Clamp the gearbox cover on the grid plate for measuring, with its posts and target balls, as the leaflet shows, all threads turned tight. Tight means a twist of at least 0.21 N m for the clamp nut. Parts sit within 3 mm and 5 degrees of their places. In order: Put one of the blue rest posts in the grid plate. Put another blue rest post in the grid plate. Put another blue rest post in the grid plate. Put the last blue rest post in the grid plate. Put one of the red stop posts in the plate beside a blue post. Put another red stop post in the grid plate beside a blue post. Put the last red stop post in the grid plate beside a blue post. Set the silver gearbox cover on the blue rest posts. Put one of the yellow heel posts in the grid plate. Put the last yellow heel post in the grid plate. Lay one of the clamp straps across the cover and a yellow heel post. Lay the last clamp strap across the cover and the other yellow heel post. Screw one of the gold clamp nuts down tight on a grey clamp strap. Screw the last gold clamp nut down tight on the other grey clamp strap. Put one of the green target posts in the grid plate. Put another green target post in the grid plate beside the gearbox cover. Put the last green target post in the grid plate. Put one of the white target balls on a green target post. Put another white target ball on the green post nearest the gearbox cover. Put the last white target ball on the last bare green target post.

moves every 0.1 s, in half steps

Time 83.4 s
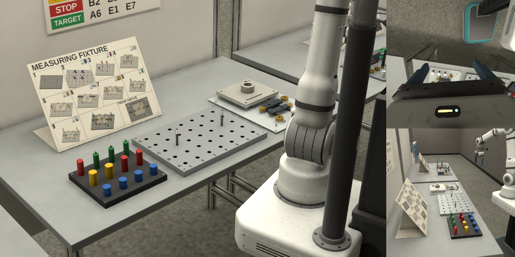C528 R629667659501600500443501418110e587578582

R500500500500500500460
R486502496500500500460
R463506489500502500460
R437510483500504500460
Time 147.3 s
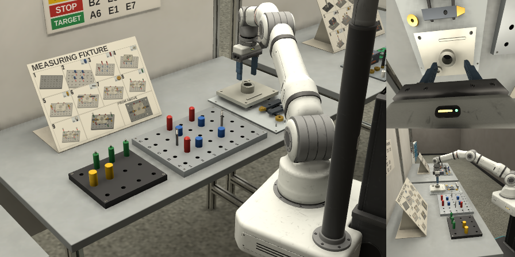C528 R554713743500600499424500435066e565637654

R509526510
hold
hold
hold
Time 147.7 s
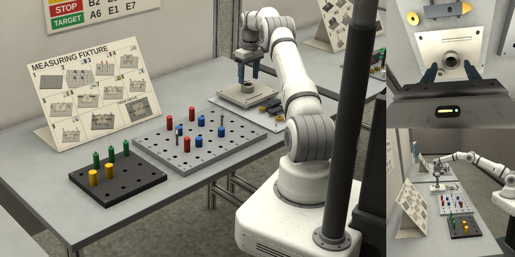C528 R556718745500600500424500435066e566639655

R498500501
R498504501
R499518498
R499536498
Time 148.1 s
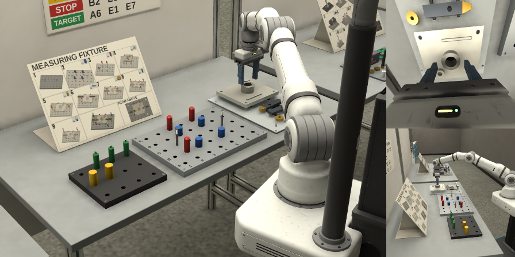C528 R556719745500600500424500435066e566640655

R499546498
R498546501
R500528500
hold
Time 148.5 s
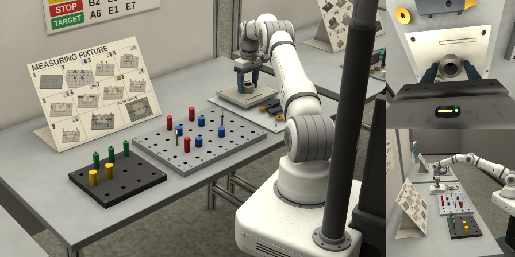C528 R556727745500600500424500435066e565643656

hold
R500498500500500500460
R500500500500500500460
R500500500500500500460
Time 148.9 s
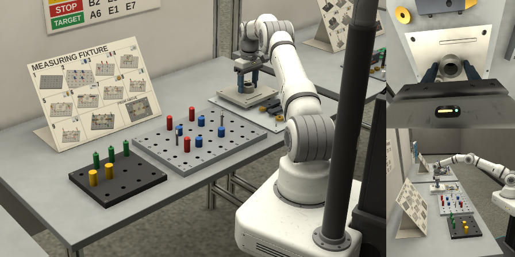C528 R556727745500600500424500435059e565643656

R500500500500500500460
R500500500500500500460
R500500500501500502490
R500500500501500502490
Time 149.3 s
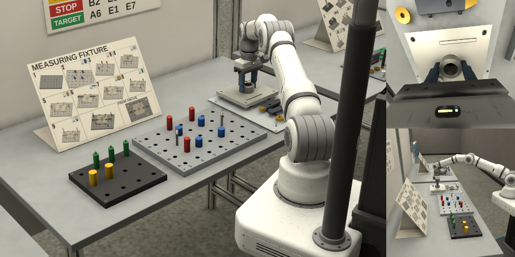C528 R556727745500600500424500435052e565643656

R500500500500500500490
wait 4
R500484500
R497466497
R487442481
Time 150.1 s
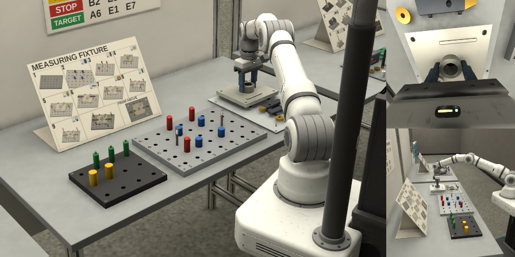C528 R556726745500600499424500435052e565642656

R476424458
R459422431
R447436414
R441454404
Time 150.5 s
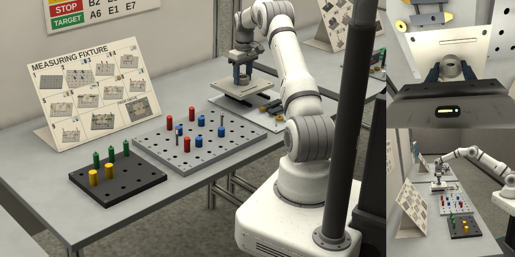C528 R548714733500600501424501435052e562623646

R440466400
R440472400
R440476400
R440480400
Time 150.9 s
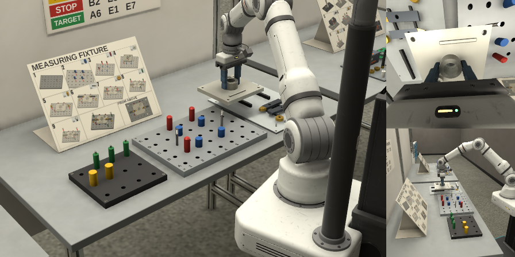C528 R536710713500600501424501435052e557608633

R438482400
R437484398
R437486398
R440490400
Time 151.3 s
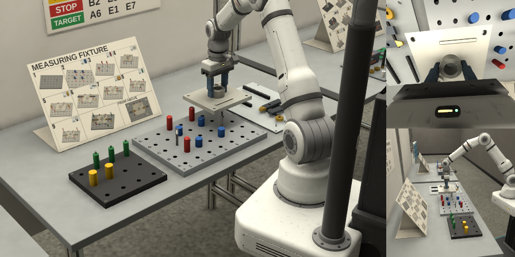C528 R523708692500600501424500435052e552598620

R440492402
R444496407
R450500418
R462504435
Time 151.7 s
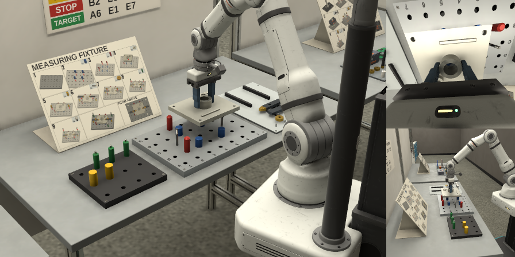C528 R511709674500600501424500435052e548593610

R472506452
R486502475
hold
hold
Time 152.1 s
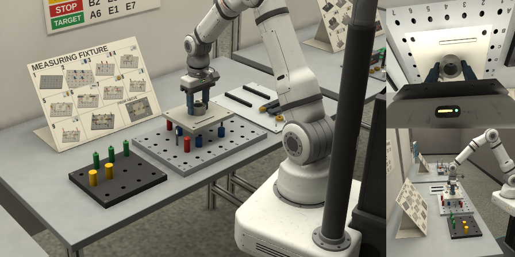C528 R507711667500600500424500435052e546592607

R502492499
hold
hold
R501492497
hold
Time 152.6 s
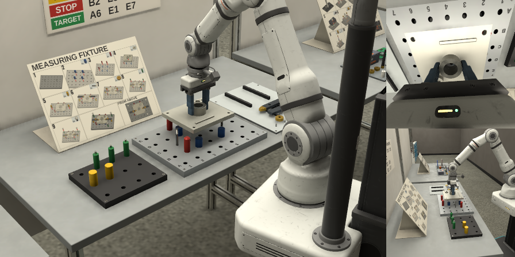C528 R507711667500600500424500435052e546592607

hold
hold
R500496500
R500500500
R502508499
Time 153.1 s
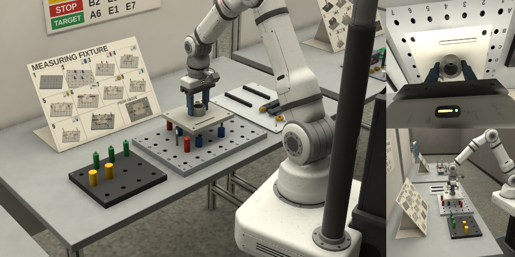C528 R507712667500600500424500435052e546592608

R502512499
R501514497
R500514500
R502514499
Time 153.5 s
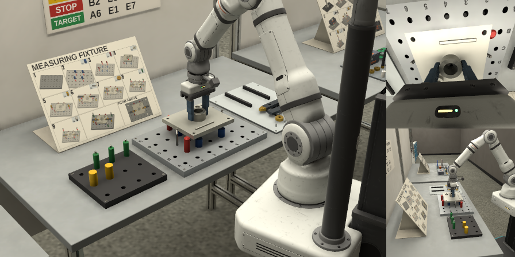C528 R507716667500600500424500435052e545594610

R502514499
R501512497
R499506498
R500500500
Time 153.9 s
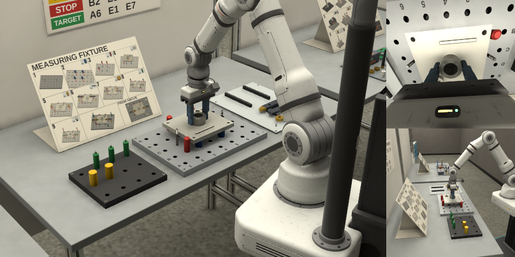C528 R507720667500600500424500435052e543595612

hold
R501494497
hold
R501500497498500501512
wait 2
